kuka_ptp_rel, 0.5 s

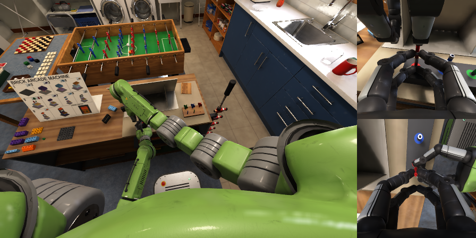R joints -41 40 19 41 136 125 -13, 518 183 887, 0 0 -100, -99 -17 0, 1, tips 18 -9 147, 18 8 147, -18 6 145, -18 -6 145. L joints -19 -34 23 94 108 35 -29, 510 166 831, 93 14 -34, 15 -99 0, 4, tips 18 11 147, 18 -9 147, -18 -7 146, -18 5 146. Torso joints 717. Base. Camera 98 -9 1546, 49 -8 -87, -16 -99 0

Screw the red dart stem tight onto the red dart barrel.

R: PTP_REL {A1 1.86, A2 4.99, A3 -8.33, A4 3.24, A5 0.38, A6 -0.09, A7 62.65}
R: GRIP(0.0)
L: GRIP(0.0)
